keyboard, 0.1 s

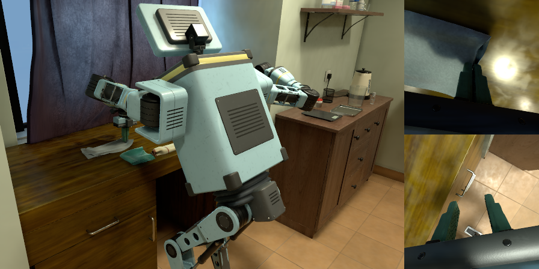R 341 467 1763, 1 97 26, 100 0 -5, 40. L -374 613 1506, -4 100 -4, 69 6 73, 2. Base. Camera 1399, 1 36 93, 100 -4 0

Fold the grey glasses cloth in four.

L> a2 r6 s3 z2
